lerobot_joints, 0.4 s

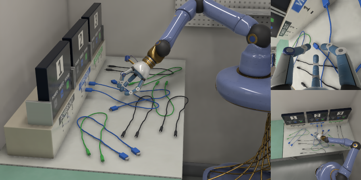R joints 39 71 66 112 -142 24 -102, 633 199 874, 61 50 -61, -47 -38 -79, 34, tips 0 -25 147, 21 12 147, -21 13 147. Torso joints 523. Base. Camera 327 1836 1645, 14 -90 -42, -99 -16 1
{"j1.pos": 38.5, "j2.pos": 70.8, "j3.pos": 65.5, "j4.pos": 112.3, "j5.pos": -142.3, "j6.pos": 24.4, "j7.pos": -101.7, "grip.pos": 24, "thumb_x.pos": 0.0, "thumb_y.pos": -24.9, "thumb_z.pos": 146.7, "index_x.pos": 21.4, "index_y.pos": 12.2, "index_z.pos": 146.6, "middle_x.pos": -21.4, "middle_y.pos": 12.5, "middle_z.pos": 146.6, "t1.pos": 522.7, "forward.pos": 0.0, "left.pos": 0.0, "turn_left.pos": 0.0}

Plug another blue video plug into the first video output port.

{"j1.pos": 37.0, "j2.pos": 75.9, "j3.pos": 65.0, "j4.pos": 111.0, "j5.pos": -147.8, "j6.pos": 22.9, "j7.pos": -103.1, "grip.pos": 24, "thumb_x.pos": 0.0, "thumb_y.pos": -25.1, "thumb_z.pos": 146.9, "index_x.pos": 21.7, "index_y.pos": 12.5, "index_z.pos": 146.7, "middle_x.pos": -21.7, "middle_y.pos": 12.8, "middle_z.pos": 146.7, "t1.pos": 523.1, "forward.pos": 0.0, "left.pos": 0.0, "turn_left.pos": 0.0}
